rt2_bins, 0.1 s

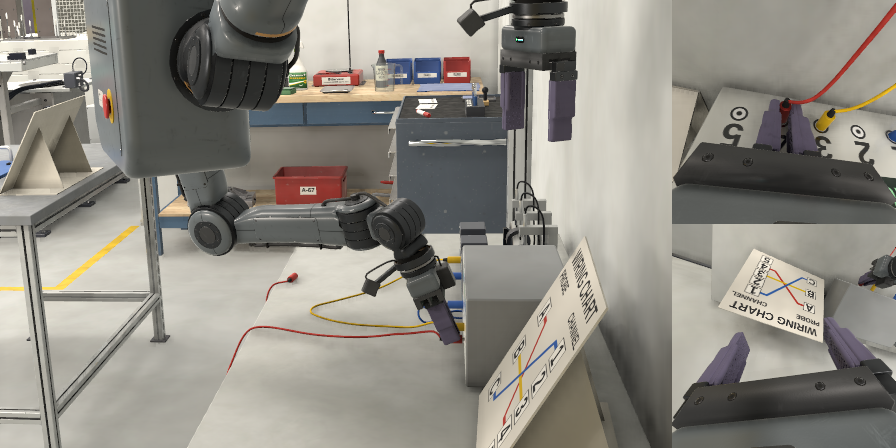R 388 -366 452, 0 0 -100, 0 100 0, 94. L 429 -61 55, 35 -19 -92, 47 88 0, 14. Base. Camera -266 -1352 643, 35 90 -26, 93 -37 -3

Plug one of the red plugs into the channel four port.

0 128 128 128 128 128 128 0 128 128 128 128 128 128 254 128 128 128
